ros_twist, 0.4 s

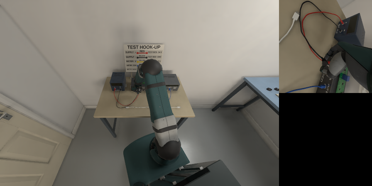R 627 -68 89, -1 -51 -86, 70 61 -37, 1, tips 17 35 106, 19 56 108, 7 45 62. Base. Head -20 50. Camera 13 147 840, 61 -22 -76, -34 -94 0

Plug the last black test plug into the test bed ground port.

twist: {linear: {x: 0.085, y: 0.066, z: -0.045}, angular: {x: -0.24, y: 0.39, z: 0.87}}
gripper: {position: 0.000}
thumb: {thumb_x: 0.000, thumb_y: 0.000, thumb_z: 0.000}
index: {index_x: 0.000, index_y: 0.000, index_z: 0.000}
middle: {middle_x: 0.000, middle_y: 0.000, middle_z: 0.000}
cmd_vel: {linear: {x: 0.000, y: 0.000}, angular: {z: 0.000}}
head: {pan: 0.00, tilt: 0.00}
